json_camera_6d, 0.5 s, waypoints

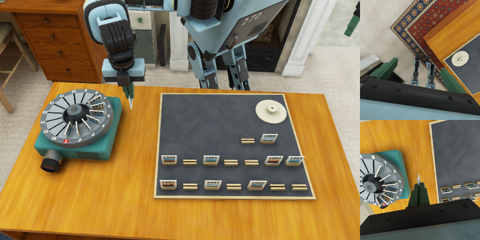R -155 -81 833, 0 60 80, 100 -2 1, 2. L 605 -316 910, 0 60 80, -83 44 -34, 110. Base. Camera 818, 0 -60 -80
{"right": {"position": [-0.155, -0.081, 0.833], "rotation": [-0.022, -0.801, 0.598, 1.000, -0.020, 0.010], "gripper": 0.002}, "left": {"position": [0.605, -0.316, 0.910], "rotation": [0.558, 0.662, -0.501, -0.830, 0.444, -0.338], "gripper": 0.110}, "base": [0.000, 0.000, 0.000]}

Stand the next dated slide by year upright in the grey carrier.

{"right": {"position": [-0.300, -0.128, 0.872], "rotation": [0.405, -0.731, 0.549, 0.914, 0.320, -0.248], "gripper": 0.000}, "left": {"position": [0.605, -0.316, 0.910], "rotation": [0.558, 0.661, -0.501, -0.830, 0.444, -0.338], "gripper": 0.110}, "base": [0.000, 0.000, 0.000]}
